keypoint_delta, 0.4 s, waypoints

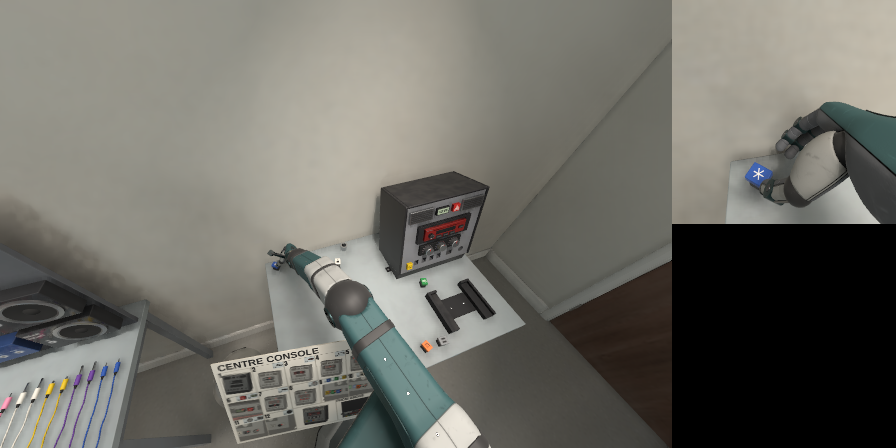R -242 829 537, -60 80 -1, 19 16 97, 39, tips 15 20 124, 21 74 125, 4 74 125. Base. Head 42 48. Camera 899, 0 74 67, 100 0 0

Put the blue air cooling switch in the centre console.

R475535498498499498496500499t500499500m500499501 B500500500
